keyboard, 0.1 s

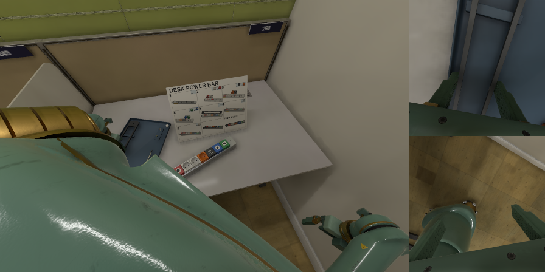R 436 623 -12, 0 100 0, 80 0 -61, 110. L -463 642 356, -1 100 -1, 99 1 -15, 59. Base. Head 37 56. Camera 1424, 0 83 56, 100 0 0

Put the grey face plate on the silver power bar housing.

L> d1 r15 s1 e1 x10
